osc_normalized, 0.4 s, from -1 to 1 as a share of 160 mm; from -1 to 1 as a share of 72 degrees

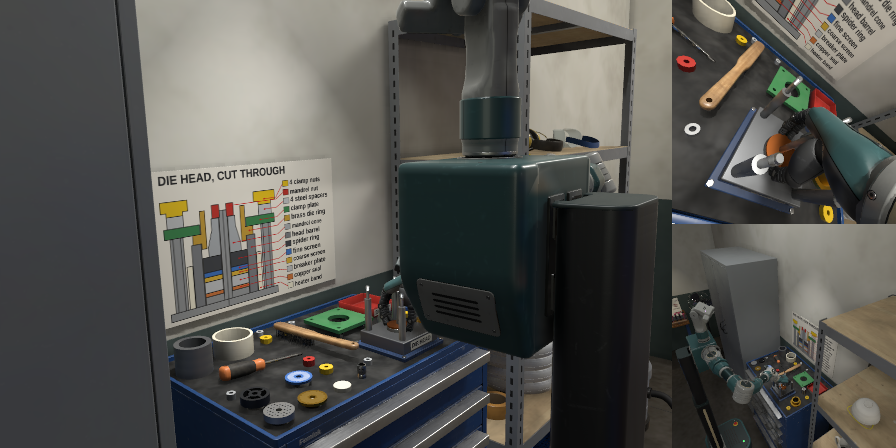R 461 -331 56, 1 0 -100, 100 -8 1, 50, tips 14 15 124, 24 79 126, 6 80 126, -10 42 56, -22 41 51. Base. Camera -296 634 496, 69 -70 -16, -72 -70 -4

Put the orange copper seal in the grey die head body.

[0.002, 0.001, 0.238, 0.000, 0.000, 0.000, -0.19, 0.000, -0.041, 0.001, 0.001, 0.037, 0.001, 0.000, 0.038, 0.001, 0.000, 0.000, 0.000, 0.000, 0.000, 0.000, 0.000, 0.000, 0.000]
